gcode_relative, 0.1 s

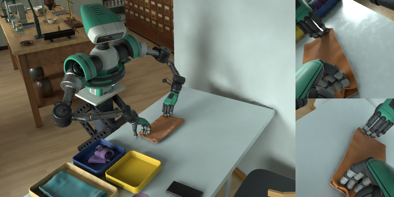R 373 -108 25, 0 -3 -100, 3 100 -3, 43, tips 15 18 125, 21 76 125, 4 76 125, -13 77 122, -27 79 109. L 383 179 24, 0 3 -100, 3 100 3, 39, tips 15 -20 124, 21 -74 125, 4 -74 125, -13 -75 122, -27 -77 109. Base. Camera 1377 -1274 1075, -55 69 -47, 80 60 -6

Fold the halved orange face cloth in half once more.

T1 G91 G1 X-0.4 Y-0.1 Z0.9 A-1.0 B0.2 C0.0 S43.3
T2 G91 G1 X0.1 Y0.2 Z1.5 A0.8 B-0.1 C0.0 S40.1
